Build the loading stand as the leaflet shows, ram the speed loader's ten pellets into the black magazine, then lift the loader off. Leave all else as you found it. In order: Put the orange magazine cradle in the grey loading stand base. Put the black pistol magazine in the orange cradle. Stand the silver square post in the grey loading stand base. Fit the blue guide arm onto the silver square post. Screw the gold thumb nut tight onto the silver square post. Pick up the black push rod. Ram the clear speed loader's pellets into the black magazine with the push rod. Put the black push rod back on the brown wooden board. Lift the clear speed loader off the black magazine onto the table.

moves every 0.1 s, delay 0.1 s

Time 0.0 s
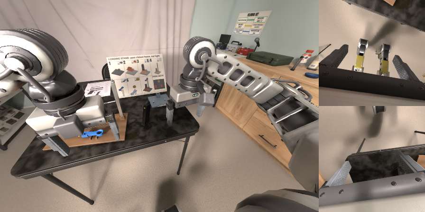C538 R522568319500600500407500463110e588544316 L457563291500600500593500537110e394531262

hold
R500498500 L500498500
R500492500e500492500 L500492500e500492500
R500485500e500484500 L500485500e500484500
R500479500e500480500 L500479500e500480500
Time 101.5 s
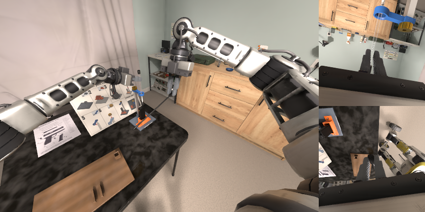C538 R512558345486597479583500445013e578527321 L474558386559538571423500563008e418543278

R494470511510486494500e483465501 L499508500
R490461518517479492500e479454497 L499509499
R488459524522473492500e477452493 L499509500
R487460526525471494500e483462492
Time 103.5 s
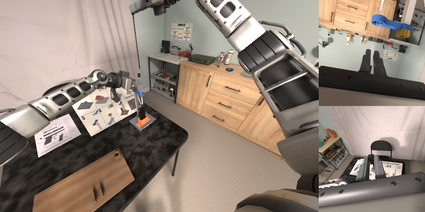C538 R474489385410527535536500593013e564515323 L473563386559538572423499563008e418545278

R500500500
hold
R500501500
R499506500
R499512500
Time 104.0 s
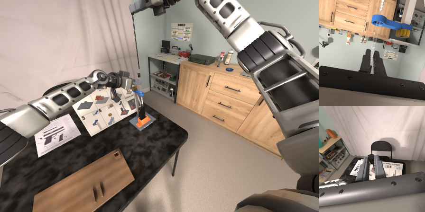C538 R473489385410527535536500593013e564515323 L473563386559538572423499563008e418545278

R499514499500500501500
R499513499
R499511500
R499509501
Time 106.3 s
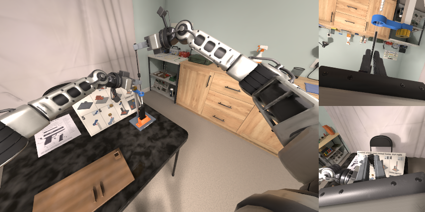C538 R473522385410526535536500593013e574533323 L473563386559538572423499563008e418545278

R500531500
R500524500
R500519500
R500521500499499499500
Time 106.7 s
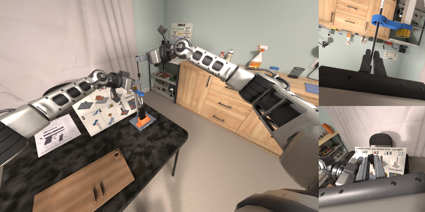C538 R473534385410525535536500593013e576539322 L473563386559538572423499563008e418545278

R500521500
R500521501
R500520501
R499520500
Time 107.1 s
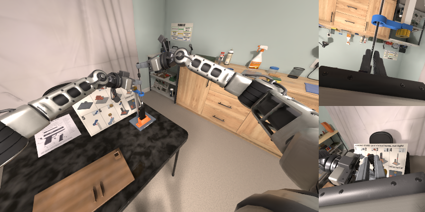C538 R473541385409525534536500593013e577543321 L473563386558538572423499563008e418545278

R499519500
R500513500
hold
hold
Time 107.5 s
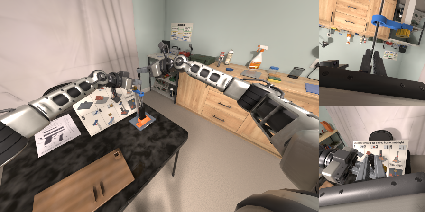C538 R473547385409525534535500593013e577546321 L473563386559538572423499563008e418545278

R499491501
R499477501
R499462500
R500456500
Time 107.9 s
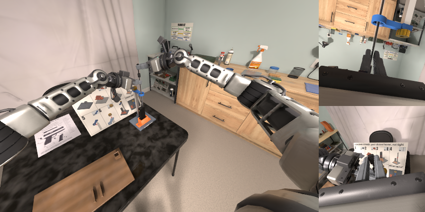C538 R473540385410526534535500594013e576544321 L473563386559538572423499563008e418545278

R500448500
R500442500
R500440500
R500442501e486468502
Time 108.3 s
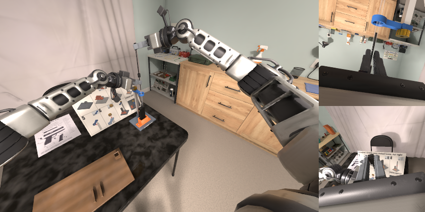C538 R473516385410526534535500594013e573533323 L473563386558538572423499563008e418545278

R500447501e486469500
R500453500
R500465498500501500500
R501478495500501499500
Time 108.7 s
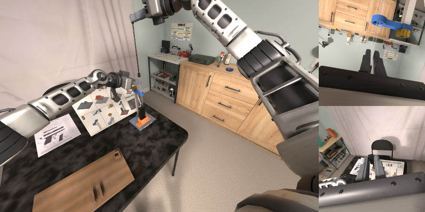C538 R473494385410526534535500594013e566519324 L473562386558538572423499563008e418545278

R505495488499500498500
R508510479498500496500
R512525470497500492500
R514537462495499488500 L500500500
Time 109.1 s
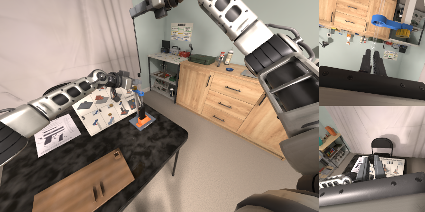C538 R475494378411531534536500593013e569516322 L473562386559538572423499563008e418545278

R515544459494499485500 L500495500
R515548459493500483500 L500489500
R515549459493500482500 L500485500
R515549460493499482500 L500483500
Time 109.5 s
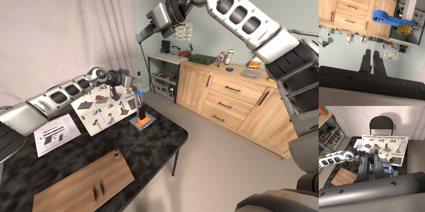C538 R482513360421553531536500593013e582519318 L473560386558538572423499563008e417544278

R515549463493499484500 L500481500
R513549466494500486500e512504494 L500481501
R510541474496500490500e509503495 L500482501
R507530483497499493500e506504497 L500484500
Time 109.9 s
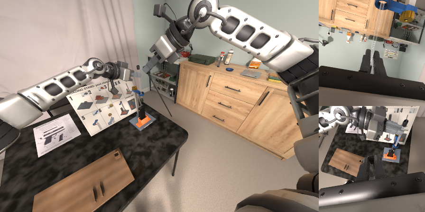C538 R488535344435572525536500593013e589521315 L473552386558538572423499563008e417539279

R503516492 L500490500
R501505498 L500497500
hold
hold
R496500498500502499500 L500493500
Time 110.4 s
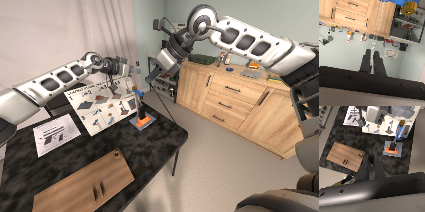C538 R490540341438575523536500593013e591522314 L473548386558538572423499563008e417537279

R492502496499504498500 L501485500
R486513493498508496500 L501480500
R480526489497513494500 L500479500
R476538487495520492500 L500475500
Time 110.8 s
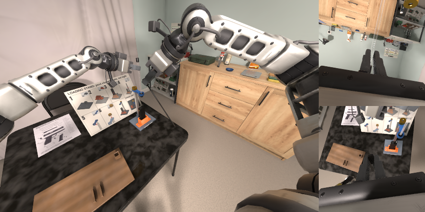C538 R486543340443578526542501591013e586521316 L474542386558538572423499563008e418534279

R474545485493526490500 L498472499500499501500
R475548484491530489500 L491475494499496502500
R476549483489532489500e436500512 L479480488497492502500
R477548483487533491500e439507507 L465485480494486503500
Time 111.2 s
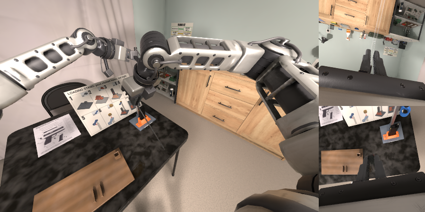C538 R475562333466588534572501569013e565519324 L472531385556539573421498561008e417526278

R477545483486534493500e442513502 L453488474492481505500
R478545482484534495500 L446493469489477505500
R478545482484533497500 L443499467487474504500
R477545482484533499500 L442504466486472503500
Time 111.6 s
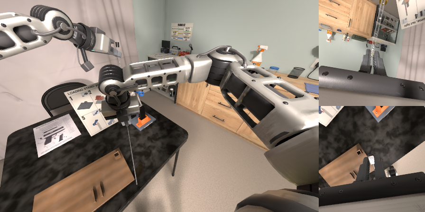C538 R465583325493597524597501524013e540525325 L453526374532551580407499538008e403513267

R475545481483533501500 L442509465484470502500e488476476
R473546481484533503500 L444513465483468501500
R472548482485533505500 L446517465483467499500
R471549482486530507500 L449522466483466496500
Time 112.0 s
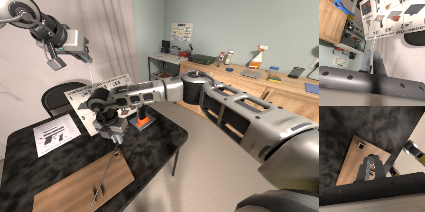C538 R454603317500600500596500473013e526540322 L427529358495569573400499494008e396503256

R472549483488527507500 L453525467483467494500
R475545486492522507500 L457527468484467492500
R479540490495517506500 L461530469485467491500
R488534495497510504500 L465534472487468489500e497508501
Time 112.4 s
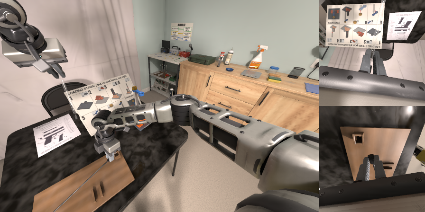C538 R442625309487598484577499437013e519556315 L406539343471585545416500446008e394502253

R496528498 L468536474489469488500e495510500
R499521500 L472537476490469487500
R499515501 L475539478492470486500
R500508501 L478542481494470486500
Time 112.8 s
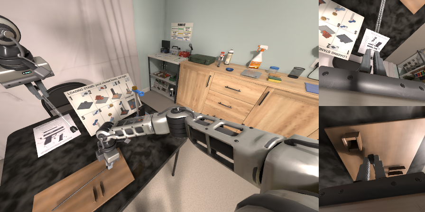C538 R439638308483597482571500430013e517563311 L392555331474595515452500413008e392507253

L480543483496470486500
L483544485498471485500
R500500500 L485546488500472485500
L487548490502472486500
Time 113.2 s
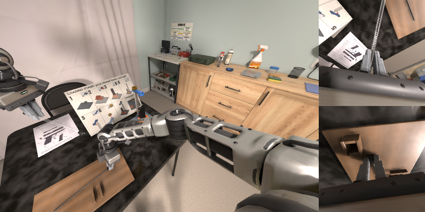C538 R439640308482597482571500430013e517564310 L383574324493600500496500400008e387517251

L489550492503472486500
L491552494504473487500
L493553496506474488500
L494555498507475489500
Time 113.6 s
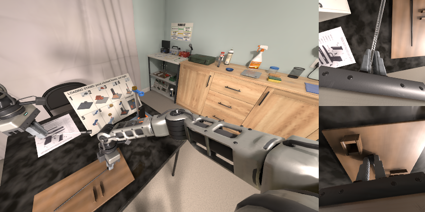C538 R439640308482597482571500430013e517564310 L378597320514599506538500408008e382530247

L494556499507477490500
L496555500507479492500
L497553501507482494500
L499546502505488496500
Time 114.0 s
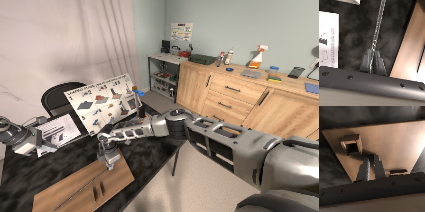C538 R439640308482597482572500430013e517564310 L375621319524595522569500427008e381544242

L500539502503494498500
L500527501
L500518500
L501508501
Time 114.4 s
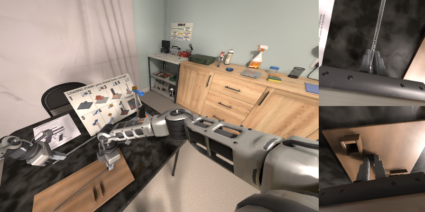C538 R439640308482597482572500430013e517564310 L375639319524592530577500436008e384554243

L501502500
L500499500500500500500
hold
R500500500500501500514 L500500500500500500515
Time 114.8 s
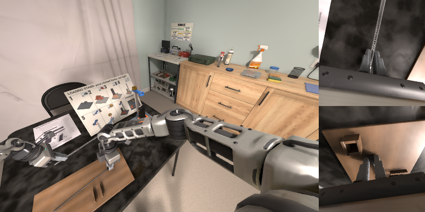C538 R439640308482597482571500430013e517564310 L375641320524592530577501436008e385556244

R500500500500500500510
hold
hold
R500498500 L499498499
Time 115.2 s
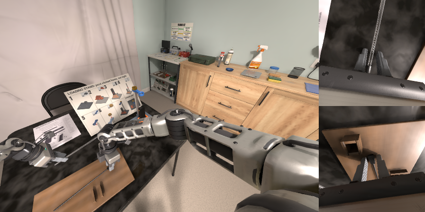C538 R439640308482597482571500430023e517564310 L375641320524592530577501436023e385556244

R502488502 L496487496
R504475504 L494475493
R504462504 L495465492e486475485
R503455503 L496458494
